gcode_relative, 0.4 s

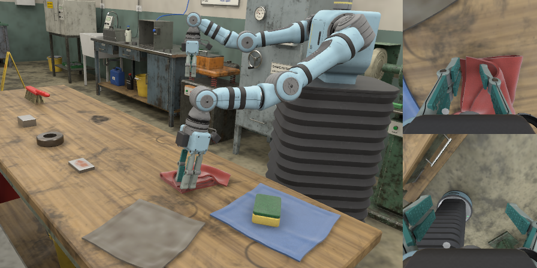R 553 -212 208, 0 0 -100, 0 -100 0, 120. L 520 452 34, 17 11 -98, 58 -81 1, 36. Camera 462 1321 484, 2 -94 -34, -100 -4 5

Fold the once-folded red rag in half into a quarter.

T1 G91 G1 X0.0 Y0.0 Z0.0 A0.0 B0.0 C0.0 S120.0
T2 G91 G1 X7.1 Y-8.6 Z-1.2 A0.3 B0.0 C-0.1 S10.9
